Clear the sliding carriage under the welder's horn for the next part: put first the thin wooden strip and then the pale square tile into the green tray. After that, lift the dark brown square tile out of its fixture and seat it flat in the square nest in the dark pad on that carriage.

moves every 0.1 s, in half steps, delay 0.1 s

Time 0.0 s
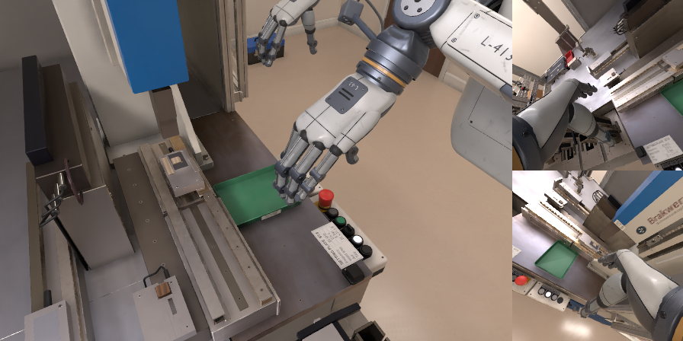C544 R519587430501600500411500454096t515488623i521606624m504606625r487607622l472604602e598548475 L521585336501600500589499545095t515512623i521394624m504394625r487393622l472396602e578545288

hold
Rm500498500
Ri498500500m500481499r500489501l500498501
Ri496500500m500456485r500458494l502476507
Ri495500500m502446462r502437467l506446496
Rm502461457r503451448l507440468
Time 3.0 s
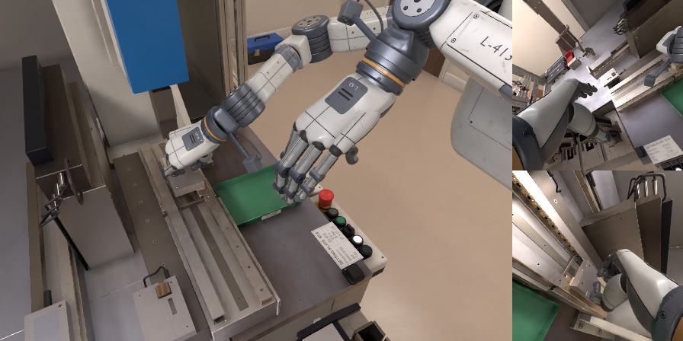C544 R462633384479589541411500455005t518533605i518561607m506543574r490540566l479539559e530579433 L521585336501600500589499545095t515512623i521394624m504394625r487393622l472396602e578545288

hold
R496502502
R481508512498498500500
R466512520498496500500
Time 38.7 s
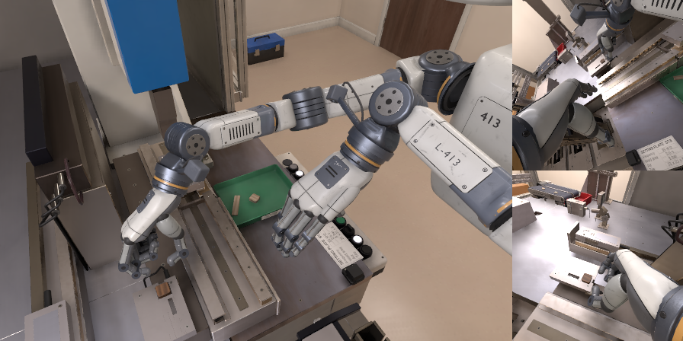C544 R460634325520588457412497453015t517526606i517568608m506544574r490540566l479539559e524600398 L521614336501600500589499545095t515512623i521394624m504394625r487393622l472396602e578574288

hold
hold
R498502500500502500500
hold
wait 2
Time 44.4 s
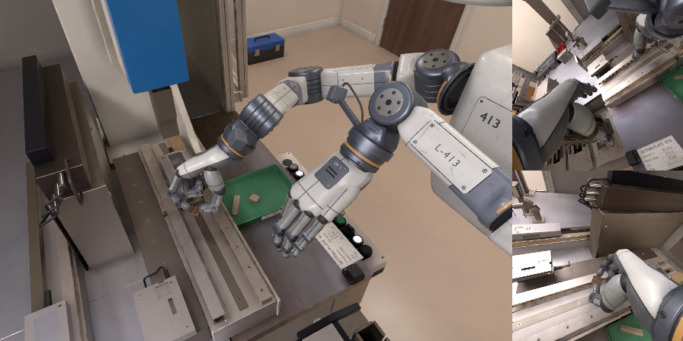C544 R470631357486588455403497524008t518531607i518562609m506545563r490543556l478542551e530606434 L521615336501600500589499545095t515512623i521394624m504394625r487393622l472396602e578574288

R497504557500536500500t500503498i501495498
R497504555500534498500i501494497
R494504553500534498500t500502498i501496498m500500501r500500501
R492506553502536500500i500496498m500500502l501500501
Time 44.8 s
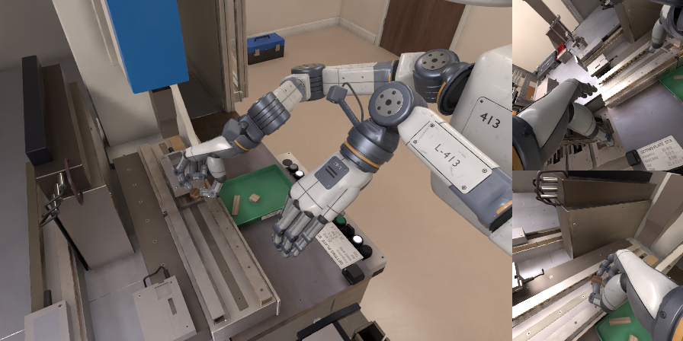C544 R469632370475588460413498549008t518531607i518562609m506545563r490543556l478542551e531607438 L521615336501600500589499545095t515512623i521394624m504394625r487393622l472396602e578574288

R488506552502536500500r500499502l501499502e500494504
R482506553500536500500m500500502
R478506551500534500500
R476508549500534498500
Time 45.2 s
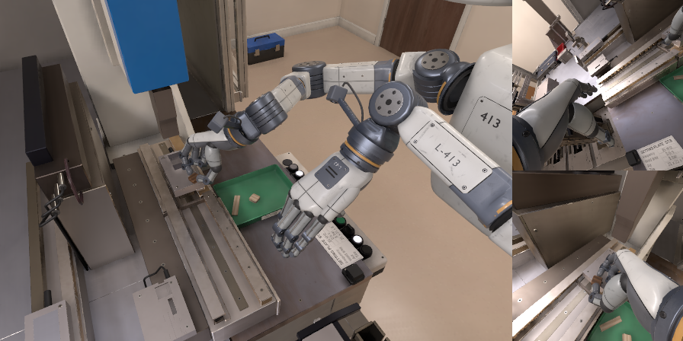C544 R466633380466588467427497568008t518531607i518562609m506545565r490542558l479541553e532606438 L521614336501600500589499545095t515512623i521394624m504394625r487393622l472396602e578574288

R474508549500536500500
R473508546500532500500
R471506544500526500500
R472504538500518500500
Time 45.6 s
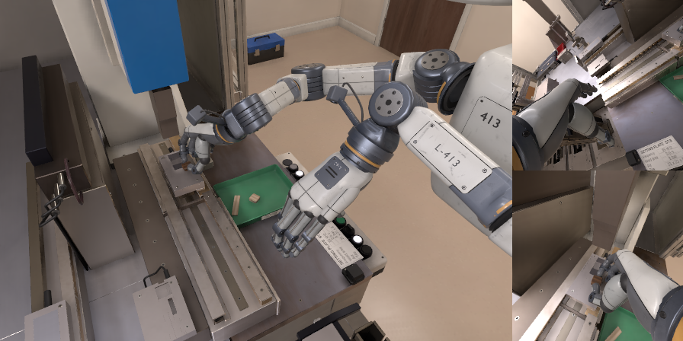C544 R459635392459588477448498586008t518531607i518562609m506545566r490542558l479541553e531607436 L521615336501600500589499545095t515512623i521394624m504394625r487393622l472396602e578574288

R473504529
R476502521
R486500514
R493500507
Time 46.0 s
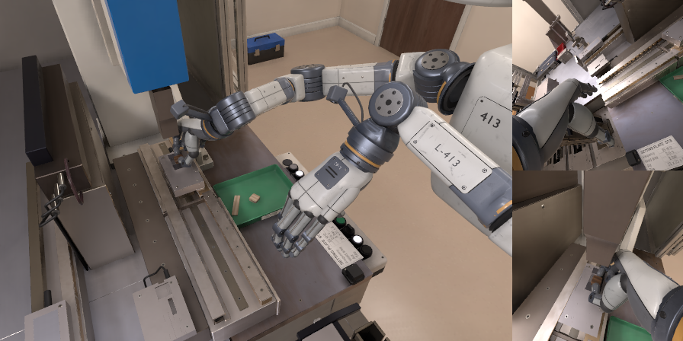C544 R454636398458588480453498588008t518531607i518562609m506545566r490542558l479541553e531606436 L521615336501600500589499545095t515512623i521394624m504394625r487393622l472396602e578574288

hold
hold
hold
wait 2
R498500498503500508500
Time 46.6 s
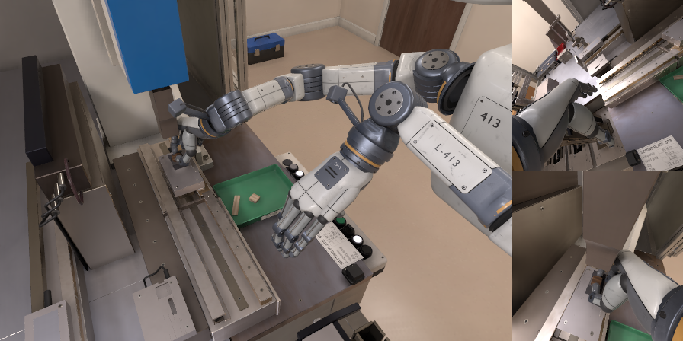C544 R453636399457588480453497588008t518531607i518562609m506545566r490542558l479541553e531606436 L521615336501600500589499545095t515512623i521394624m504394625r487393622l472396602e578574288

R498502498506500515500t498501498
R498502500506498517500
R496502500504498516500
R496506500503498510500
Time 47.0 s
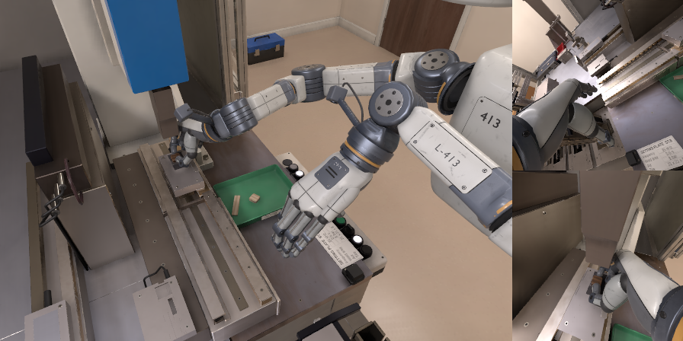C544 R452636399449584482453490588008t517530606i518562609m506545566r490542558l479541553e532608438 L521615336501600500589499545095t515512623i521394624m504394625r487393622l472396602e578574288

R500508498
R502506498
R504504498
R504502500497500494500
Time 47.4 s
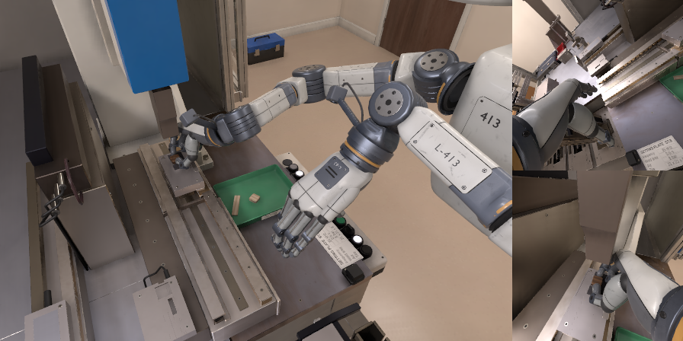C544 R452637399446583483453487587008t516530606i518562609m506545566r490542558l479541553e532609438 L521615336501600500589499545095t515512623i521394624m504394625r487393622l472396602e578574288

R504500500497500488500
R500504500496500484500e493488495
R498506500494500483500
R498506502495500489500
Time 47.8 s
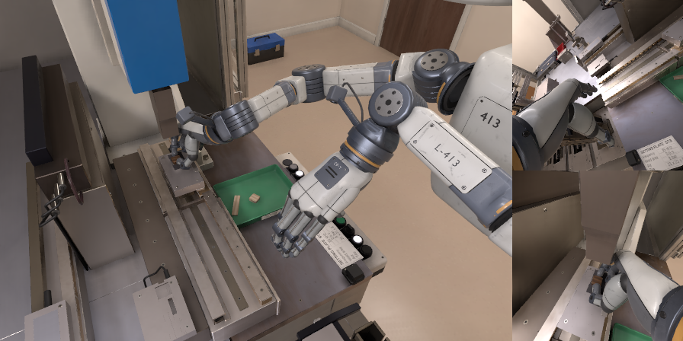C544 R453638398454587481452494588008t517530606i518562609m506545566r490542558l479541553e531607437 L521615336501600500589499545095t515512623i521394624m504394625r487393622l472396602e578574288

R498506500497500494500
R498504500t500502500i501494497
Ri501493496m500500499r500501499
Rt500504499m500500498l500501499
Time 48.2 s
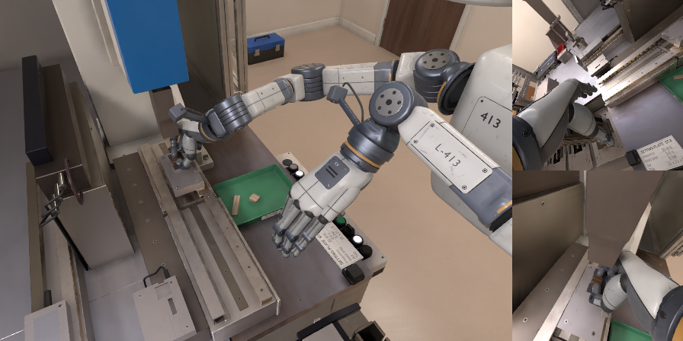C544 R453638398458588479452498588008t517530606i518562609m506545566r490542558l479541553e531606436 L521614336501600500589499545095t515512623i521394624m504394625r487393622l472396602e578574288

Ri502492496r500501498
Rt500505498i502491496l500501499
Rt500506497m500500499
Rl500500499
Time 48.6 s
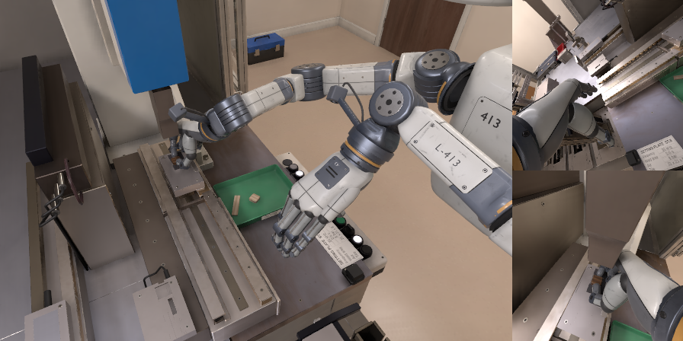C544 R453638398458588479452498588008t517530606i518562608m506545564r490543557l478542552e531606436 L521614336501600500589499545095t515512623i521394624m504394625r487393622l472396602e578574288

R498502500502502500500
R498500502502504500500
R498500502500506500500
R496500502t500504498i501492496
